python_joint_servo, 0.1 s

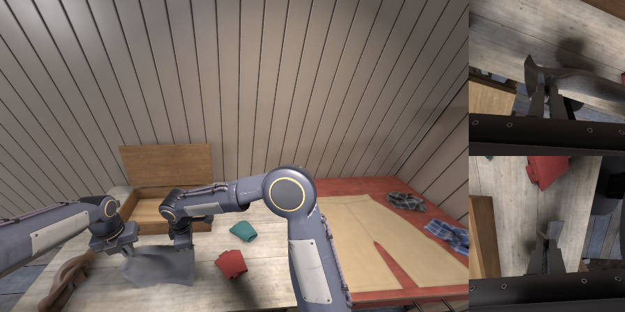R joints -36 50 22 88 -32 65 -26, 360 136 212, 0 -1 -100, -99 -13 0, 6. L joints 17 3 3 117 -24 57 -167, 342 330 235, 0 0 -100, 24 -97 0, 7. Torso joints 563. Base. Camera 61 -5 796, 83 -6 -56, -8 -100 0
right.servo_j([-0.626, 0.880, 0.379, 1.539, -0.559, 1.139, -0.452])
right.gripper.move(0.006)
left.servo_j([0.295, 0.058, 0.052, 2.043, -0.412, 0.991, -2.920])
left.gripper.move(0.007)
torso.move(0.563)
base.move(0.000, 0.000, 0.000)

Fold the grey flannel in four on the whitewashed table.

right.servo_j([-0.625, 0.797, 0.385, 1.576, -0.521, 1.177, -0.409])
right.gripper.move(0.008)
left.servo_j([0.256, 0.012, 0.086, 2.019, -0.392, 1.081, -2.903])
left.gripper.move(0.005)
